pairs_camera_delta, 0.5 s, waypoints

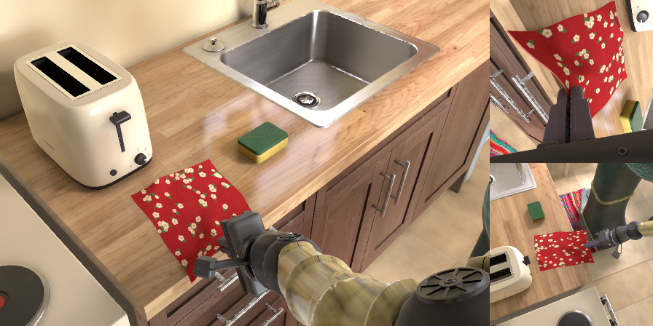R -30 132 803, -40 3 92, -31 -95 -11, 2. Camera 1585, 1 -75 -66

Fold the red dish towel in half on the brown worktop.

position x=-80 y=-15 z=-46 rotation rx=-19.3 ry=+27.2 rz=+17.4 grip=-2
